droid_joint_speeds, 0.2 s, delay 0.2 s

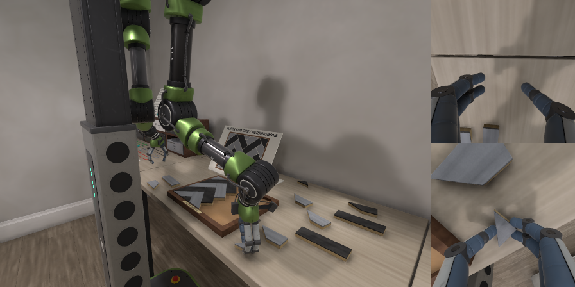R joints 83 -18 91 21 -104 35, 139 -393 819, -2 -2 -100, -47 -88 3, 20, tips 0 -18 145, 12 20 146, -12 20 146. L joints 70 -19 98 39 -72 96, 227 445 860, -3 0 -100, 100 -6 -3, 59, tips 0 39 146, 12 -38 146, -12 -38 146. Torso joints 811. Base. Camera -252 -744 1235, 61 77 -21, 78 -62 -1

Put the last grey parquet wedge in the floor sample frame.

[0.01, -0.06, 0.17, 0.02, -0.08, 0.01, 0.96, 0.000, 0.000, 0.000, 0.000, 0.000, 0.000, 0.000, 0.000, 0.000, 0.00, 0.00, 0.00, 0.00, 0.00, 0.00, 0.53, 0.000, 0.000, 0.000, 0.000, 0.000, 0.000, 0.000, 0.000, 0.000, 0.000, 0.000, 0.000, 0.00]
